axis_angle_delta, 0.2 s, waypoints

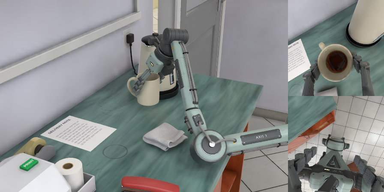R 333 28 259, 0 0 -100, 0 -100 0, 116. L 486 613 106, 50 21 -84, 40 -92 1, 77. Camera -591 962 614, 86 -27 -43, -30 -95 -1

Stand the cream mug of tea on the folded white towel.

right position: -0.1 -0.1 0.0
left position: -1.2 -0.1 0.1; rotation: 0.41 0.36 0.83 1.0; gripper: 6.1
